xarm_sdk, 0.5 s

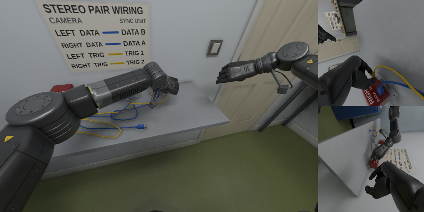R 528 -439 133, 71 0 -70, 0 100 0, 10, tips 15 29 124, 15 64 125, 6 43 74, -10 40 66, -22 39 60. L 618 -195 57, 79 1 -61, 19 95 27, 0, tips 15 -36 124, 16 -59 126, 7 -45 63, -10 -43 56, -22 -42 50. Base. Camera 128 -25 397, 73 -20 -65, -24 -97 2
right.set_servo_cartesian([527.9, -438.8, 132.8, -180.0, 45.2, -179.9])
right.set_gripper_position(89)
right.move_thumb(14.8, 28.7, 124.2)
right.move_index(15.1, 64.2, 125.0)
right.move_middle(5.9, 43.3, 73.9)
right.move_ring(-9.8, 40.3, 65.8)
right.move_little(-21.6, 38.8, 59.6)
left.set_servo_cartesian([617.7, -195.1, 56.6, 156.4, 48.3, 150.7])
left.set_gripper_position(3)
left.move_thumb(14.9, -36.4, 124.4)
left.move_index(16.3, -59.0, 125.8)
left.move_middle(6.6, -44.6, 62.6)
left.move_ring(-10.5, -43.4, 55.6)
left.move_little(-21.9, -42.1, 50.4)
base.move(0.0, 0.0, 0.0)

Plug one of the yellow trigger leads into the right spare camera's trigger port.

right.set_servo_cartesian([528.0, -439.6, 132.4, -180.0, 45.2, -179.9])
right.set_gripper_position(87)
right.move_thumb(15.3, 29.3, 123.9)
right.move_index(14.6, 64.0, 125.0)
right.move_middle(5.7, 43.6, 73.6)
right.move_ring(-9.9, 40.3, 65.7)
right.move_little(-21.2, 39.3, 59.3)
left.set_servo_cartesian([619.9, -195.9, 55.2, 155.8, 48.2, 151.5])
left.set_gripper_position(0)
left.move_thumb(17.7, -45.7, 121.4)
left.move_index(16.9, -51.4, 123.6)
left.move_middle(6.6, -44.7, 62.6)
left.move_ring(-10.7, -43.6, 55.4)
left.move_little(-22.0, -42.0, 50.2)
